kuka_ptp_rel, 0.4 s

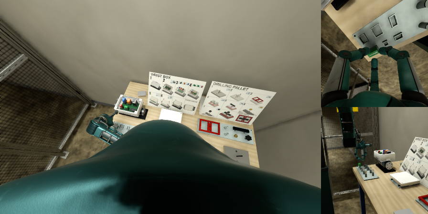R joints -64 13 91 -29 -76 -133, 312 356 86, 0 -1 -100, -95 -30 0, 26, tips 0 -22 152, 18 11 152, -19 11 152. Torso joints 826. Base. Camera 93 1 853, 45 1 -89, 1 -100 0

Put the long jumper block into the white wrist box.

PTP_REL {A1 -2.49, A2 0.21, A3 -3.21, A4 -1.48, A5 1.39, A6 3.75}
GRIP(26.3)
